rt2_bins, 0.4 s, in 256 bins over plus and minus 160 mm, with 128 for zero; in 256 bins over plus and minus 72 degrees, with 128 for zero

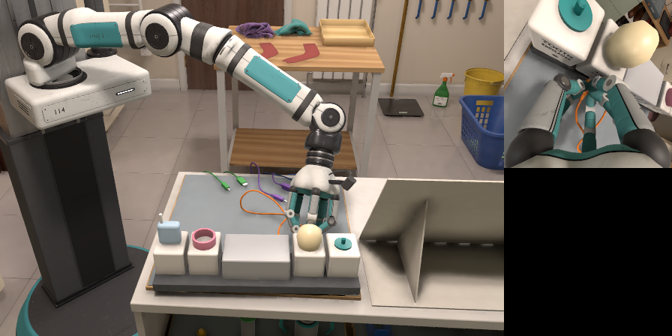R 793 186 908, 33 -56 -76, -90 -44 -6, 7, tips 0 -11 143, 9 -4 143, 6 8 143, -3 14 146, -12 -9 145. Base. Camera 1299 -414 1560, -64 56 -53, 67 75 0

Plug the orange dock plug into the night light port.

0 129 126 128 128 128 128 255 128 128 128 128 128 128 128 128 128 128 128 128 128 128 128 128 128 128
